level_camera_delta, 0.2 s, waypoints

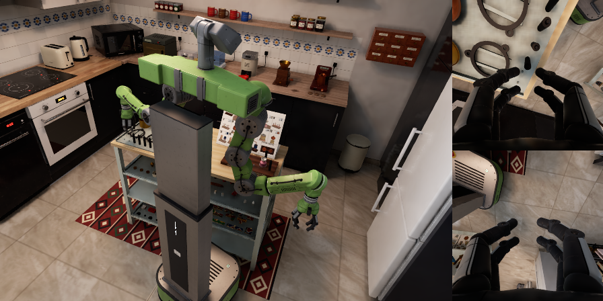R 417 1016 876, -2 100 -10, 98 0 -19, 31, tips 18 -24 147, 18 23 146, -18 24 147, -18 -24 146. L -573 990 1604, 1 100 -1, -1 -1 -100, 25, tips 19 20 146, 18 -21 147, -18 -20 147, -18 20 147. Base. Camera 1109, 3 58 82, 100 -6 0

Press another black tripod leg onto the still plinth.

R500500500500500500499t500500500i500499500m500500500r500500500 L499510501501500501501t500500500i500499500m500500500r500500500 B500500500
